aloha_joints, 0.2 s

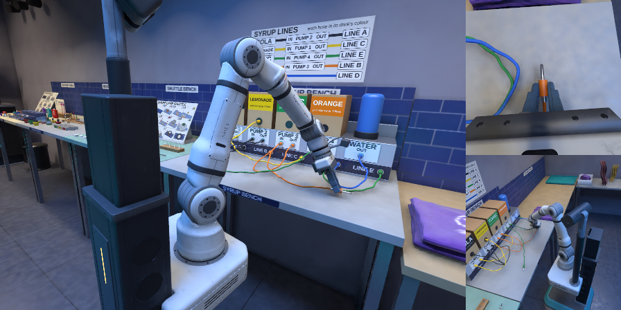R joints 18 12 119 -41 42 90, 484 -242 32, 9 -49 -87, -98 -19 0, 14. Torso joints 331. Base. Camera -331 -458 348, 72 64 -27, 67 -74 4
[0.318, 0.202, 2.070, -0.713, 0.733, 1.568, 0.13, 0.331, 0.000, 0.000, 0.000]

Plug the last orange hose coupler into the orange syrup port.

[0.315, 0.148, 2.014, -0.642, 0.822, 1.472, 0.00, 0.331, 0.000, 0.000, 0.000]
